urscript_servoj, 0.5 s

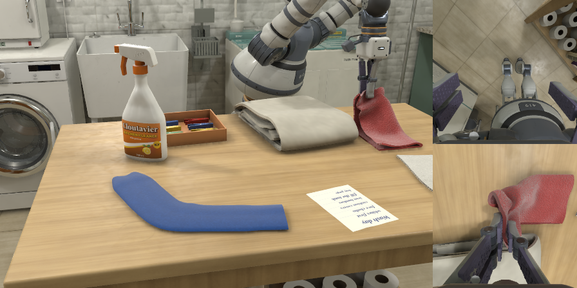R joints 164 -6 -45 79 30 -73 -90, 455 -395 959, 5 -5 -100, 72 -69 7, 5. L joints 156 31 97 103 -45 -108 82, 287 102 1062, 0 0 -100, 0 -100 0, 120. Torso joints 379. Camera 773 -1603 1296, -52 76 -39, 83 56 0
servoj([2.8670, -0.0989, -0.7787, 1.3746, 0.5263, -1.2737, -1.5664]) # right
rq_move(244) # right
servoj([2.7189, 0.5426, 1.6997, 1.7947, -0.7837, -1.8799, 1.4262]) # left
rq_move(0) # left
set_torso([0.379])

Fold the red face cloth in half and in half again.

servoj([2.8052, -0.0510, -0.7642, 1.3253, 0.5258, -1.2657, -1.5622]) # right
rq_move(253) # right
servoj([2.7188, 0.5423, 1.6995, 1.7940, -0.7847, -1.8795, 1.4257]) # left
